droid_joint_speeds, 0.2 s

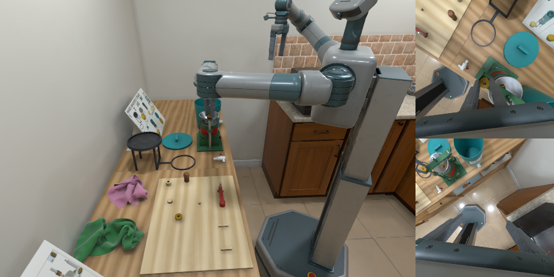R joints 120 56 -79 126 -54 107 -91, 395 -275 514, 0 0 -100, -19 -98 0, 128. L joints 91 24 -94 91 -90 86 -38, 640 85 239, 0 0 -100, 96 -27 0, 29. Torso joints 852. Base. Camera 94 1114 771, 41 -76 -51, -88 -47 -1

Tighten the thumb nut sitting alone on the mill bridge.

[0.00, 0.00, 0.00, 0.00, 0.00, 0.00, 0.00, 0.00, -0.02, 0.00, 0.03, 0.00, -0.01, 0.02, -2.06, 1.00, 0.000, 0.000, 0.000, 0.00]
